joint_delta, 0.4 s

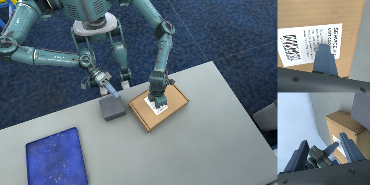R joints 92 21 -111 104 12 -46 10, 562 54 182, 77 49 -40, -38 -15 -91, 60. L joints 67 29 -58 64 55 -86 -56, 633 250 93, 24 3 -97, 96 12 24, 0. Torso joints 391. Base. Camera 883 95 876, -41 9 -91, 23 97 -1

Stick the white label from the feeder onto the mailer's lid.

R500500500502500497500500 L498518506552505471525501 B500500500
